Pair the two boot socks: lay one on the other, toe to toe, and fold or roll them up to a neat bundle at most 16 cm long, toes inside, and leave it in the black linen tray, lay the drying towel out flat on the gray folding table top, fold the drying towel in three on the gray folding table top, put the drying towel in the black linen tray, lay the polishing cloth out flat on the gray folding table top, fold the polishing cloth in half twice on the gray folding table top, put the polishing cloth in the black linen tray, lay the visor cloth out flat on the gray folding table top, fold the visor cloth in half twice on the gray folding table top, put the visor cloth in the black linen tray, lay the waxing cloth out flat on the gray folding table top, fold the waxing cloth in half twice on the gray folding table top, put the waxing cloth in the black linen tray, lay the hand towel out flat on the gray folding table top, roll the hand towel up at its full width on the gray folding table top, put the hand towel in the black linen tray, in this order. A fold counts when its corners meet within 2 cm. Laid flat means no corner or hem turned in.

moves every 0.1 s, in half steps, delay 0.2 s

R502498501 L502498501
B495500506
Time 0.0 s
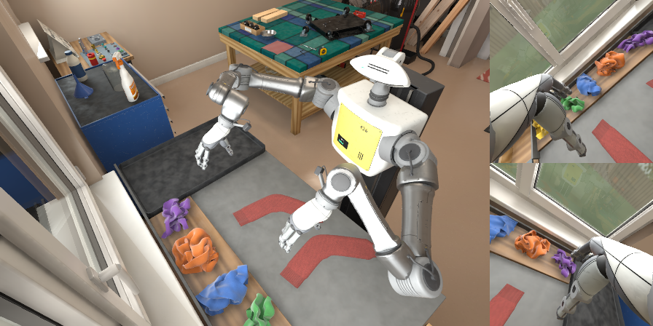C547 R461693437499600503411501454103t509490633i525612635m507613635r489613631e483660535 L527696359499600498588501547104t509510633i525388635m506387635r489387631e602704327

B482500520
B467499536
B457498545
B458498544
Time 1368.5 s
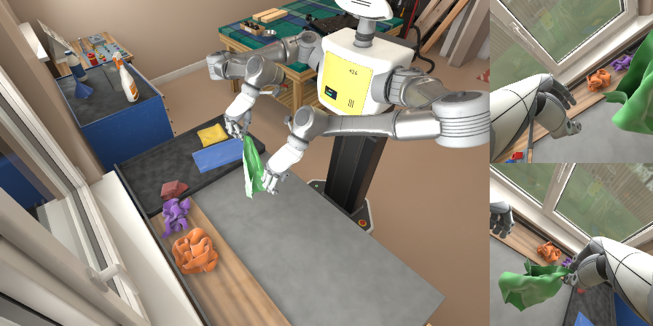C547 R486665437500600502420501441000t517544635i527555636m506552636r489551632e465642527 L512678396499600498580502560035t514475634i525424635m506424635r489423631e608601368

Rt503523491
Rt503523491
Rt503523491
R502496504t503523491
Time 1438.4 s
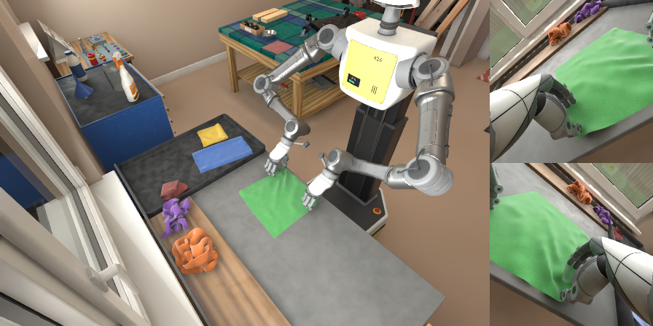C547 R524764484499600503420501441054t513516634i525586636m507586636r489587632e514702582 L556761436499600498580502560043t514479634i525419635m506419636r489419632e627673390

hold
L502500501
hold
hold
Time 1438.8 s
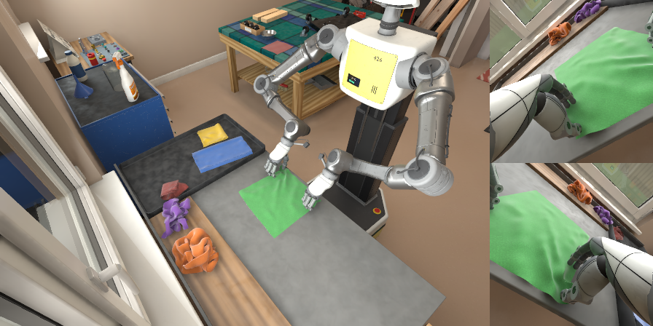C547 R524764484499600503420501441054t513516634i525586636m507586636r489587632e514703583 L556761436499600498580502560043t514479634i525419635m506419636r489419632e627673390

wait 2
R499500502 L502500501
R499502502
R502502501 L502502501
hold
R502502501 L500502500
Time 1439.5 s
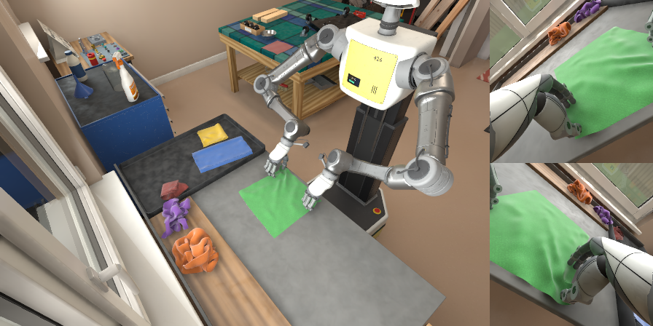C547 R523764484499600503420501441054t513516634i525586636m507586635r489587632e514703583 L556761436499600498580502560043t514479634i525419635m506419636r489419632e627673390

hold
L502502501
hold
Ri499500499m500501500
Rt500500499
R502502504t500497499i499503499m499504500r500503500 Lt500503499i500497500m500496500r500497500
R503502507t499493499i500507500m499508500r500506500 Lt499504499i500496500
R501500508t499493500m499510500r500506500 L504500501m500495500
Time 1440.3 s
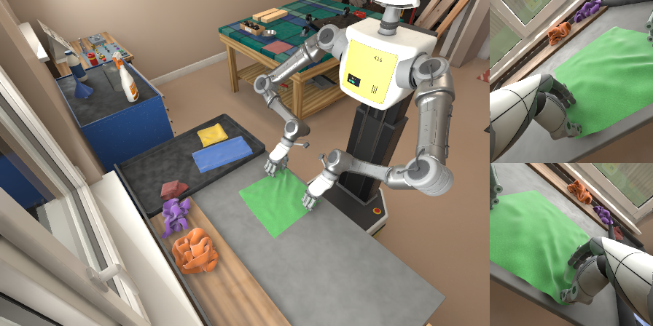C547 R524765484499600503420500441054t513515634i524586635m507586635r489587632e514703583 L556762436499600498580502560043t514479634i525420635m506420635r489419632e627673390

R501500508i501504501m500509501r500504500 Lt500501500i500496500
R501502508m500507501 L504502501i500498501m500498501
R501502508 L504502501
R501502508m500502500 L506500499t500496500i500501500r500503500
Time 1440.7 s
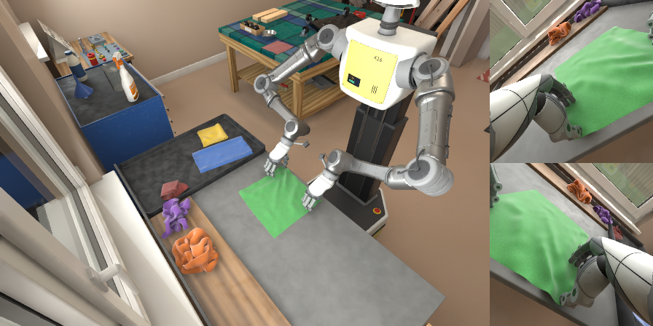C547 R524765485499600503420500441069t512509634i524593635m506594635r489593632e514703584 L556762436499600498580502560050t513483634i525416635m506416635r489416631e628674390

R501502508t500501500 Lt500492499i500505499m500502499r500505500
R501502508m500499500 L503502500t501489499i499507499m500504499
Rm500498501 Lt500493499r500503500
Rt500504501i500499500m500499501r500498500 Lt500498500i500503500r500503500
